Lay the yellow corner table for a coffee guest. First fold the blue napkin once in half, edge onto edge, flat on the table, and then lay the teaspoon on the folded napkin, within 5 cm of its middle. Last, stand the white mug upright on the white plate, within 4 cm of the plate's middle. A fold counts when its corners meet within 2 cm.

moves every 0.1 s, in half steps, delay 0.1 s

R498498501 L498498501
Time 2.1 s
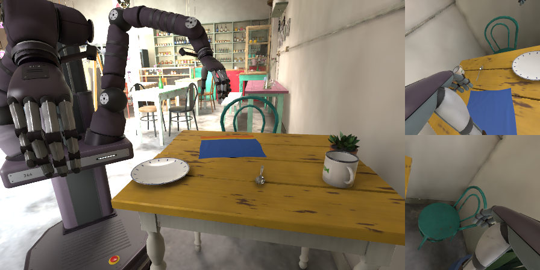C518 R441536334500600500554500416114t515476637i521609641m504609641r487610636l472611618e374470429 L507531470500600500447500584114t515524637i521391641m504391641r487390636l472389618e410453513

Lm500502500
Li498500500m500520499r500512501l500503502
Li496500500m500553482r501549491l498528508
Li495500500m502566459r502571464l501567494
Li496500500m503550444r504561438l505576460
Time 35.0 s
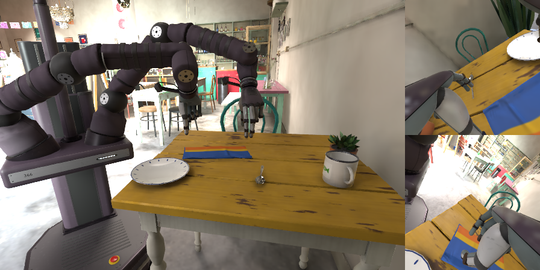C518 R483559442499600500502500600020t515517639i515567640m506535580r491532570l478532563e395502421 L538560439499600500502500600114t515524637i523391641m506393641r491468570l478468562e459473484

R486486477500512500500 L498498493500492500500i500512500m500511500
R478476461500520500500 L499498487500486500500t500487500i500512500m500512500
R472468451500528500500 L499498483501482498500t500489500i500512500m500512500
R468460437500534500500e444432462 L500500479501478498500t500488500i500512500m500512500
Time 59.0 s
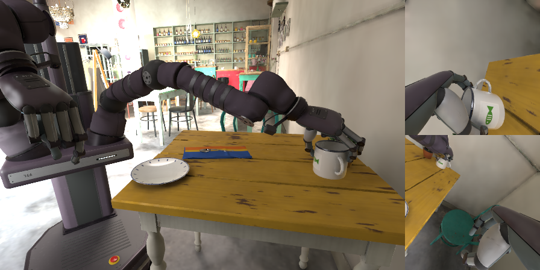C518 R435539338500600500591500458020t515517639i515567640m506535580r491532570l478532563e346459408 L582562381547585526428519566072t515501640i524415641m506413640r491464558l477464552e459505433

L410482516500488500500
L396486523500488500500
L387490526502488501500
L380494527502488501500
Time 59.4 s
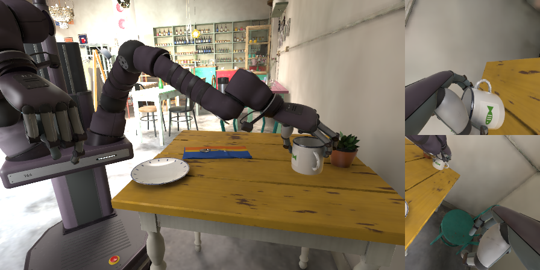C518 R435539338500600500591500458020t515517639i515567640m506535580r491532570l478532563e346459407 L564559385545585529423520561072t515501640i524415641m506413640r491464558l477464552e440491426

L378496526502486501500
L378496526502488501500
L380498527502488501500
L381498525502488501500
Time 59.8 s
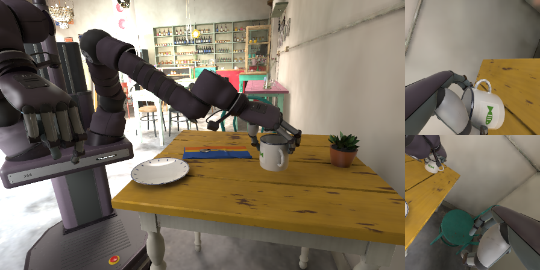C518 R435539338500600500591500458020t515517639i515567640m506535580r491532570l478532563e346459407 L545559389543585532420520556072t515501640i524415641m506413640r491464558l477464552e422487420

L380500522502488501500
L380500522502488501500
L379502524501488502500
L379500524501488502500
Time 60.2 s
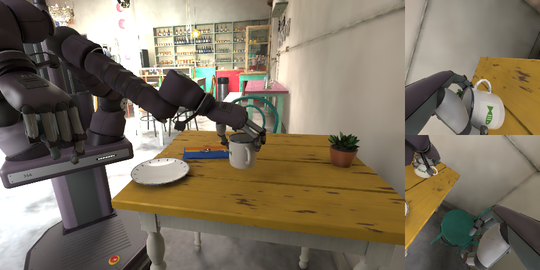C518 R435539338500600500591500458020t515517639i515567640m506535580r491532570l478532563e346459407 L521559394540585535415520550072t515501640i524415641m506413640r491464558l477464552e395484418

L379500524502488501500
L380500522502488501500
L380502522504488501500
L380502522503488503500e413486542
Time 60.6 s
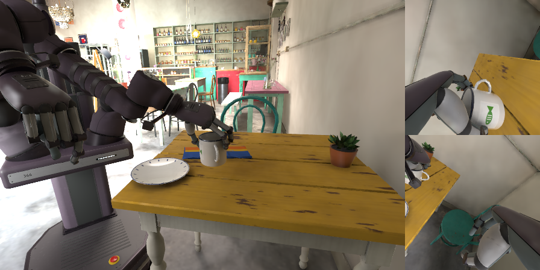C518 R435539338500600500591500458020t515517639i515567640m506535580r491532570l478532563e346459407 L502559398538585537413520544072t515501640i524415641m506413640r491464558l477464552e380483421

L381502523502488501500e421480551
L386502522502488501500e437468563
L392502522502490501500e451464565
L403504519501490502500
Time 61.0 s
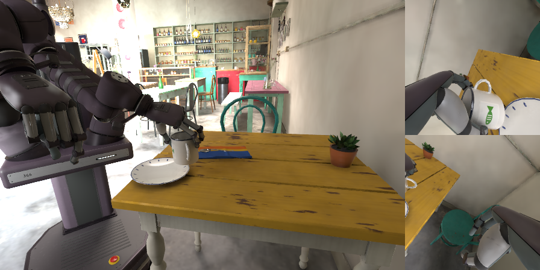C518 R435539338500600500591500458020t515517639i515567640m506535580r491532570l478532563e347459407 L479559403535585540409520537072t515501640i524415641m506413640r491464558l477464552e362479433

L417510516501492502500
L432520512502492501500e475492528
L447526510502494501500
L463524506502494501500
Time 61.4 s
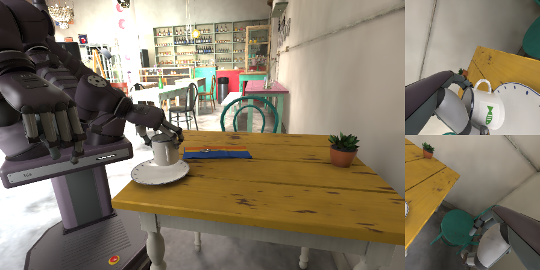C518 R435539338500600500591500458020t515517639i515567640m506535580r491532570l478532563e347459407 L467561405533585542408520533072t515501640i524415641m506413640r491464558l477464552e356477439

L476518506e499498504
L486510504
hold
hold
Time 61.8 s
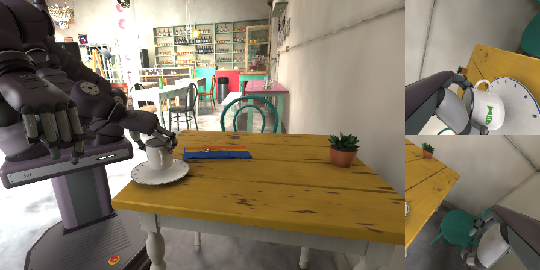C518 R435539338500600500591500458020t515517639i515567640m506535580r491532570l478532563e347459407 L462565406532584543407519531072t515501640i524415641m506413640r491464558l477464552e355477440

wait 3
L502498501
L504498499
hold
hold
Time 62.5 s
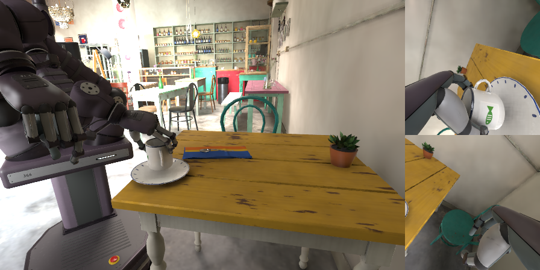C518 R435539338500600500591500458020t515517639i515567640m506535580r491532570l478532563e347459407 L463565405532585543407519531072t515501640i524415641m506413640r491464558l477464552e356477440

hold
hold
Le510492503
Le519482507
Le528474510
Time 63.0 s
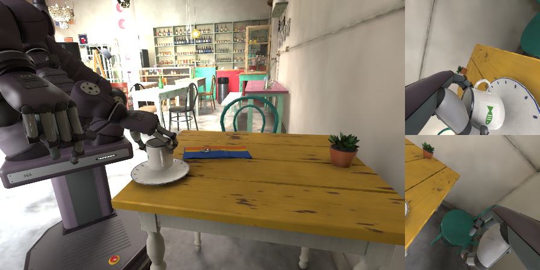C518 R435539338500600500591500458020t515517639i515567640m506535580r491532570l478532563e347459407 L463565405532584543407519531072t515501640i524415641m506413640r491464558l477464552e356476440

L499506502
L498516501
L499524502
L499528502
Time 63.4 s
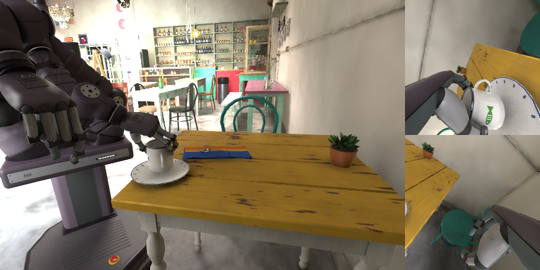C518 R435539338500600500591500458020t515517639i515567640m506535580r491532570l478532563e347459407 L463567405532584543407519531072t515501640i524415641m506413640r491464558l477464552e359475440

L499526502
L498520501
L498512501e508502494
L499508502e513494497
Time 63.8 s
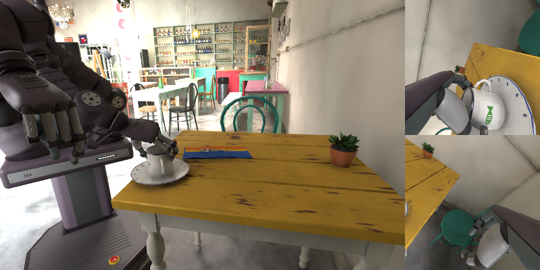C518 R435539338500600500591500458020t515517639i515567640m506535580r491532570l478532563e347459407 L463571405532584543407519531072t515501640i524415641m506413640r491464558l477464552e358477438

hold
hold
hold
Lt499486500i500506500m500509499
L499500502t500496500i500502500m500503500
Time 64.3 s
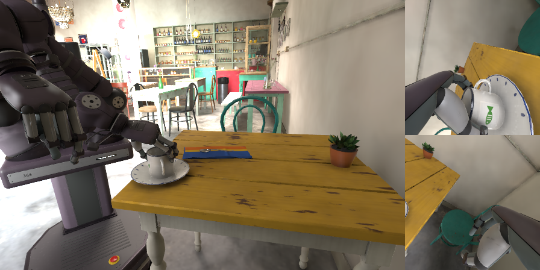C518 R435539338500600500591500458020t515517639i515567640m506535580r491532570l478532563e347459407 L463572405532584543407519531072t515501640i524415641m506413640r491464558l477464552e359476437

Lt500501500i500499500m500499500
Lt500503500i500497500m500497500
Lt500506500i500495500m500495500r500500501
Lt500518499i500481499m500482499r500502506l501502505
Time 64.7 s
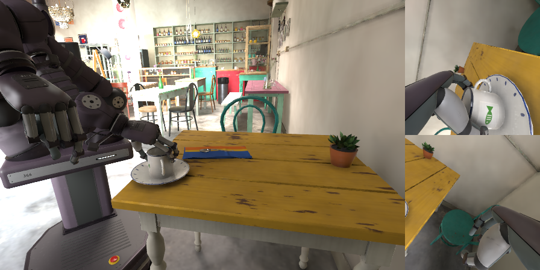C518 R435539338500600500591500458020t515517639i515567640m506535580r491532570l478532563e347459407 L463572405532585543407519531077t515503640i524412641m506410641r491464558l477464552e359477437

Lt501515500i500485500m500485500l501503507
Lt501509500m500491500r500502507l501503507
Lt500502500r500501506l500502505
Lr500501506l500501504
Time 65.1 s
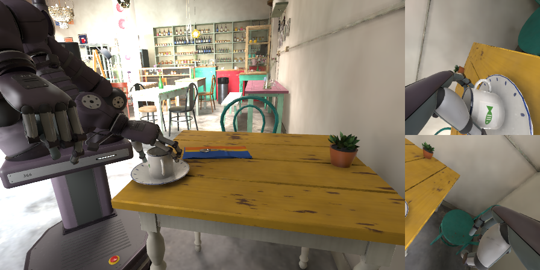C518 R435539338500600500591500458020t515517639i515567640m506535580r491532570l478532563e347459407 L463572405532585543407519531108t515519639i524396641m506396641r491467565l478468559e359477437

Lr500501504
hold
L499496502
L499494502
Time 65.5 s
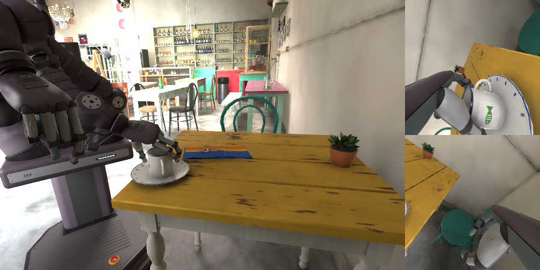C518 R435539338500600500591500458020t515517639i515567640m506535580r491532570l478532563e347459407 L463572405532584543407519531108t515520639i524396641m506396641r491468570l478468562e359477437

L499488502
L499476502
L500462500
L500444500
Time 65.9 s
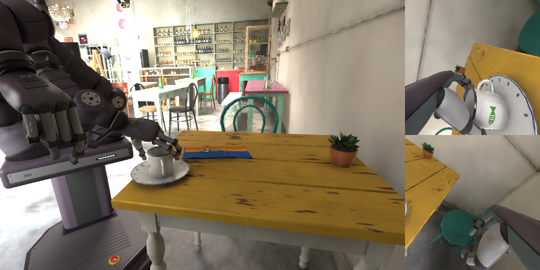C518 R435539338500600500591500458020t515517639i515567640m506535580r491532570l478532563e347459407 L463570405532585543407519531108t515520639i524396641m506396641r491468570l478468563e360475439

L501428502
L504414507
L512408516
L527416528
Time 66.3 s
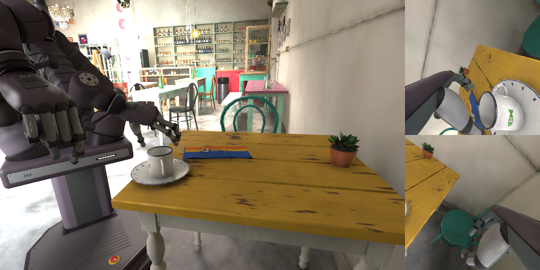C518 R435539338500600500591500458020t515517639i515567640m506535580r491532570l478532563e347459407 L464554406532585543407519531108t515520639i524396641m506396641r491468570l478468563e363466449

L541430540e529464545
L547446546
L545458546
L539468540
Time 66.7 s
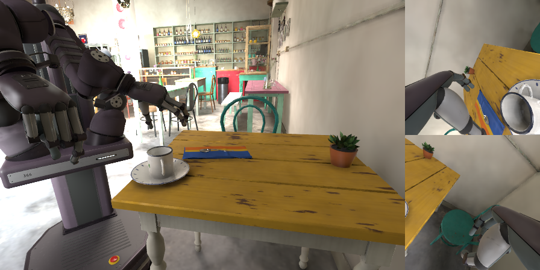C518 R435539338500600500591500458020t515517639i515567640m506535580r491532570l478532563e347459407 L472544413531585543407519531108t515520639i524396641m506396641r491468570l478468563e368460457

L532474534
L525478528
L519482520
L511490513
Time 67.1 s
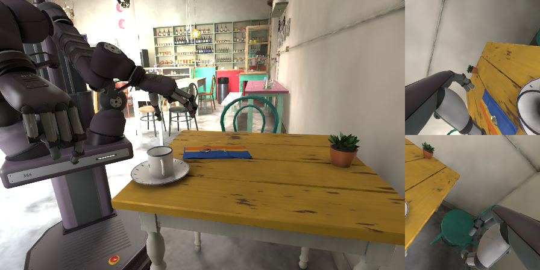C518 R435539338500600500591500458020t515517639i515567640m506535580r491532570l478532563e347459407 L477540419531585543407519531108t515520639i524396641m506396641r491468570l478468563e369459459

hold
L499498502
hold
hold
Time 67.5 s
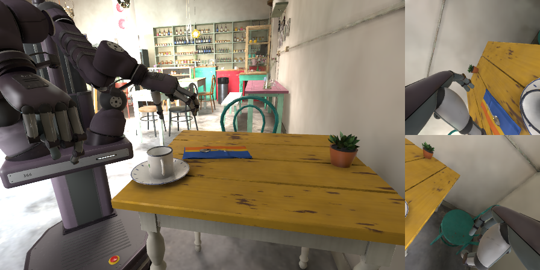C518 R435539338500600500591500458020t515517639i515567640m506535580r491532570l478532563e347459407 L478539419532585543407519531108t515520639i524396641m506396641r491468570l478468563e369459459

hold
hold
hold
hold
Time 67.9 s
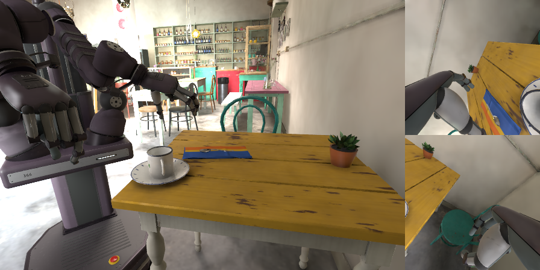C518 R435539338500600500591500458020t515517639i515567640m506535580r491532570l478532563e347459407 L478539419532585543407519531108t515520639i524396641m506396641r491468570l478468563e369459459

hold
hold
hold
hold
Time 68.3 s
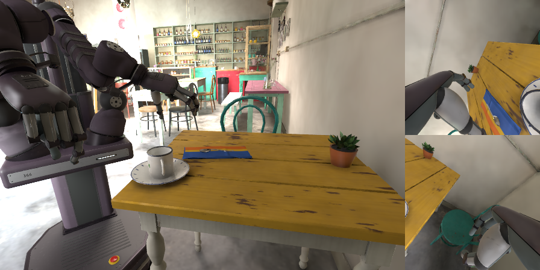C518 R435539338500600500591500458020t515517639i515567640m506535580r491532570l478532563e347459407 L478539419532585543407519531108t515520639i524396641m506396641r491468570l478468563e369459459

done
